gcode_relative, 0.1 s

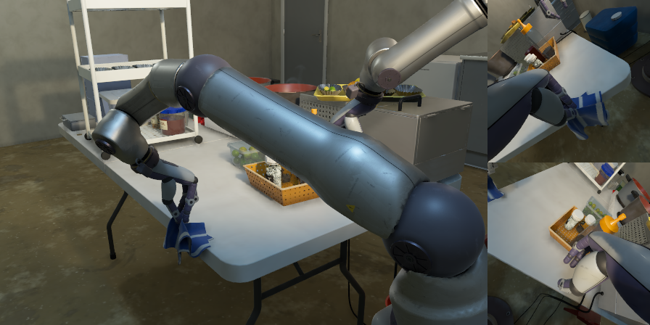R 522 67 157, -20 -7 -98, 91 35 -21, 35, tips 17 26 137, 25 77 138, 5 77 138, -14 78 134. L 522 475 58, 2 -3 -100, -37 93 -3, 0, tips 16 -41 137, 23 -55 138, 5 -54 137, -12 -53 134. Camera -368 519 481, 93 -20 -32, -22 -98 -3

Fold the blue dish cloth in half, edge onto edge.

T1 G91 G1 X0.0 Y0.0 Z0.0 A0.0 B0.0 C0.0 S35.4
T2 G91 G1 X2.3 Y-6.3 Z9.3 A0.0 B0.0 C0.0 S0.3
